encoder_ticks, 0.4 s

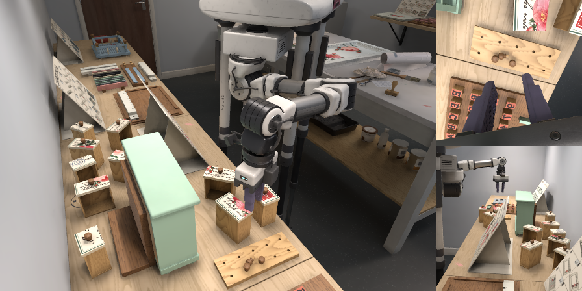R joints -75 101 80 94 78 99 75, 710 232 219, 0 0 -100, -99 12 0, 31. Torso joints 671. Base. Camera 1205 406 718, -73 -40 -55, -48 88 0
1199,3203,2958,3116,2931,3172,2906,31,671,0,0,2048

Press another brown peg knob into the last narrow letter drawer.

1181,3132,3036,3108,3011,3104,2936,31,671,0,0,2048
